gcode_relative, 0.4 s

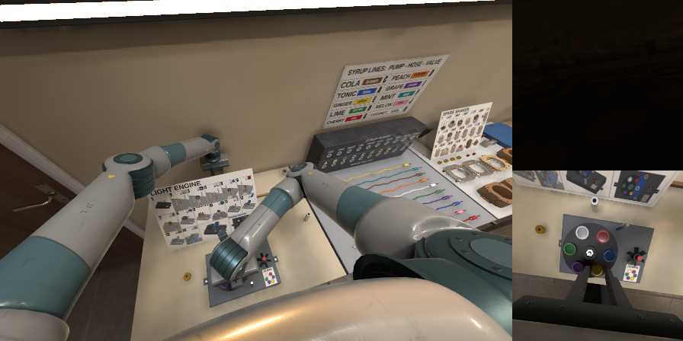R 241 9 120, 0 0 -100, -1 -100 0, 38. L 721 10 71, 1 0 -100, 0 -100 0, 29. Base. Camera 131 -21 811, 62 -18 -76, -28 -96 0

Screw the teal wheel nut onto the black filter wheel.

T1 G91 G1 X32.1 Y-69.8 Z6.0 A0.1 B-0.2 C-2.0 S37.6
T2 G91 G1 X-12.4 Y1.2 Z81.5 A0.1 B0.0 C2.8 S20.3
